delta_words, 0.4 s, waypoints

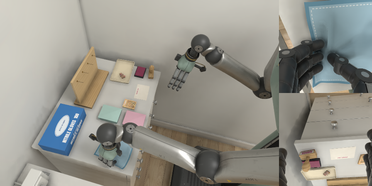R 218 788 683, -24 97 7, -26 0 -97, 126, tips 0 -75 145, 23 74 147, 0 74 147, -23 74 147. L -88 896 300, 0 100 0, 54 0 84, 5, tips 0 12 145, 23 -11 147, 0 -11 147, -23 -10 147. Camera 1714, 3 81 59, 100 -4 0

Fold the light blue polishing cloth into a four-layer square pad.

R right 0 tipaway 0 L right 3 down 3 cw 17 open 2t500500500i500500500m500500500r500499500
